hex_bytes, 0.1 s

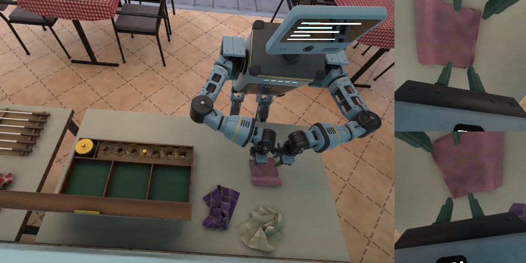R 355 965 403, 6 100 -3, -5 -3 -100, 36. L 467 965 402, -7 100 -3, 5 3 100, 36. Base. Camera 1022, 5 86 50, 100 -6 0

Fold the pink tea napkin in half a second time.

80A8157FC8147F27FEAB48027EE8087CC8017FCABD800800800
